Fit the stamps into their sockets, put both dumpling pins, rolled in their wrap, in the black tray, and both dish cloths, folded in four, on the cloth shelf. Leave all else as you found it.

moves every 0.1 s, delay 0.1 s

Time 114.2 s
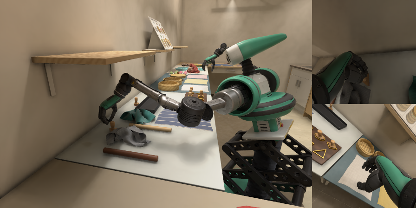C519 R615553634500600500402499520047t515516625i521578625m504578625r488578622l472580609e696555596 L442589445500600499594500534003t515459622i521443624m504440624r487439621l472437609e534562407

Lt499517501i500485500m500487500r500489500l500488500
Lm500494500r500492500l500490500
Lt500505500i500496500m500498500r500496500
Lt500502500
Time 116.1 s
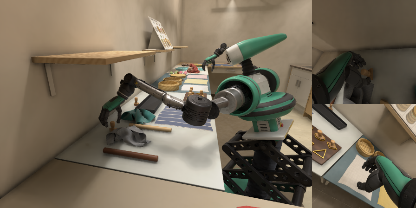C519 R615553634499600500402499520047t515516625i521578625m504578625r488578622l472580609e696555596 L447589439500600500590500543043t515482624i521424625m504424625r487424621l472421609e538559402

L501500498
L500499499
hold
hold
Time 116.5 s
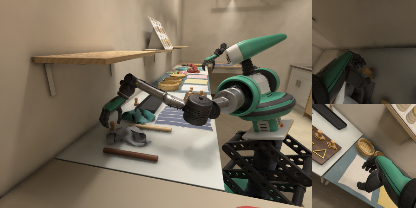C519 R615553634500600500402499520047t515516625i521578625m504578625r488578622l472580609e696555596 L447589438500600500589500546043t515482624i521424625m504424625r487424621l472421609e539558401

hold
Lt500494500i500505500m500505500r500505500l500504500
L501500499t500489500i500511500m500511500r500511500l500510500
Lt500488500i500511500m500512500r500512500l500511500
Lt500490500i500510500m500510500r500510500l500511500
Lt500497500i500501500m500501500r500505500l500506500
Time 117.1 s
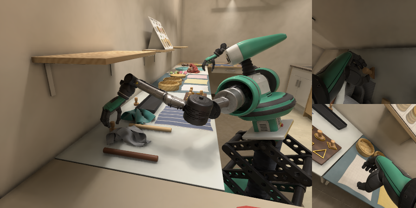C519 R615553634499600500402499520047t515516625i521578625m504578625r488578622l472580609e696555596 L448589438500600500589500546025t515473624i521433625m504433625r487433622l472430610e539558401

Lt500501500i500501500m500501500r500501500l500502500
Lt500500499i500501500m500501500r500504500l500505500
Lt501495498i500504499m500503499r500501500l500501500
Lt501492498i500505499m500503499
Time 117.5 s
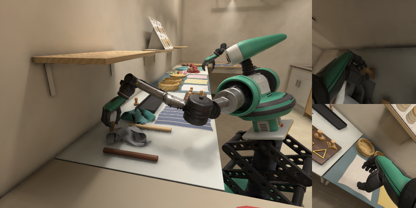C519 R615553634499600500402499520047t515516625i521578625m504578625r488578622l472580609e696555596 L448589438500600500589500546020t515471624i521436625m504436625r487438622l472436610e539558401

Lr500502500l501502500
Lt500495499r500503500
Li499506498
Lt501495499m500501500r500502500l500502500
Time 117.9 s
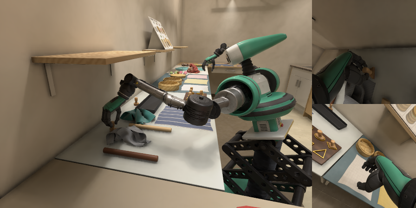C519 R615553634499600500402499520047t515516625i521578625m504578625r488578622l472580609e696555596 L448589438500600500589500546015t515468623i521436625m504439624r487441622l473439610e539558401

hold
hold
L501495501
L501490502499500501500
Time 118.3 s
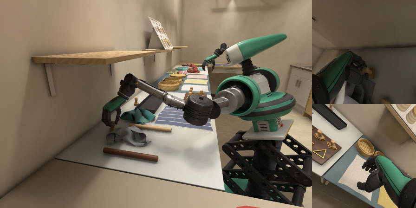C519 R615553634500600500402499520047t515516625i521578625m504578625r488578622l472580609e696555596 L448589438500600500589500546015t515469624i521437625m504440624r487443622l473441610e539558401

L501484504498501502500
L502479506498503503500
L510476510498505505500
L519476515498508508500
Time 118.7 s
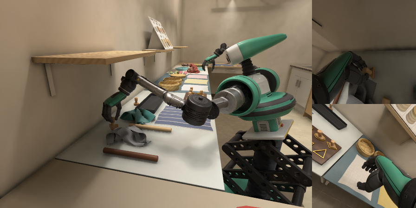C519 R615553634500600500402500520047t515516625i521578625m504578625r488578622l472580609e696555596 L448583439497600498590503544015t515469624i521437625m504440624r487443622l473441610e538558402

L526479520497510510500
L531483524496512511500e518487482
L535487527497513511500
L536489528498513510500
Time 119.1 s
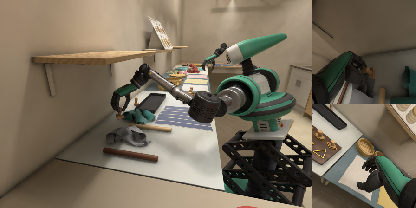C519 R615553634499600500402499520047t515516625i521578625m504578625r488578622l472580609e696555596 L458573448482598494594519530015t515469624i521437625m504440624r487443622l473441610e544553395

L532494532498515507500
L527496537499516504500
L524498540500517502500
L523499542501518501500
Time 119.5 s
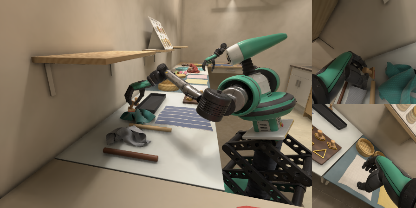C519 R615553634500600500402500520047t515516625i521578625m504578625r488578622l472580609e696555596 L471570462469595497595531508015t515469624i521437625m504440624r487443622l473441610e549550391

L525499542501518500500
L526499541500518500500
L526501542500518501500
L526502543501519500500
